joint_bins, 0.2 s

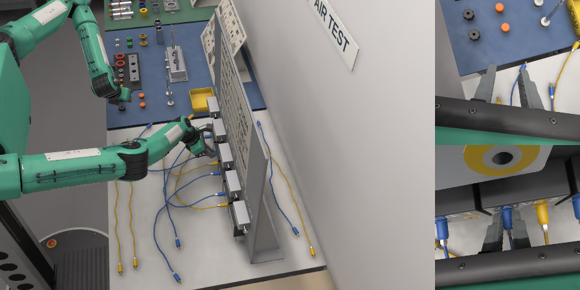R joints 72 -11 -118 48 -128 51 -94, 725 118 69, 56 -1 -83, -1 -100 0, 13. L joints 83 59 -118 133 43 -98 148, 417 359 201, 25 52 -82, 90 -43 0, 32. Torso joints 831. Base. Camera 540 -935 1355, 13 64 -76, 98 -19 0

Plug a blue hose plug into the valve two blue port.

129 130 127 136 125 130 134 1 128 128 128 129 128 127 129 74 128 128 128 128
